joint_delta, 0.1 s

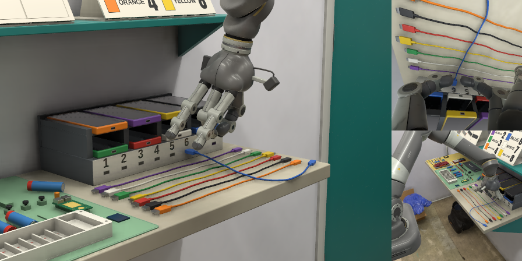R joints -47 49 -48 98 -108 -52 63, 669 158 63, 20 10 -97, -24 97 5, 13, tips 0 -19 158, 30 124 157, 0 17 160, -30 125 157. Torso joints 780. Camera -204 1060 352, 70 -68 -22, -70 -72 -1

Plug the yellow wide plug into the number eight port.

R538498508458448403417501t500499500i500500500m500500500r500500500
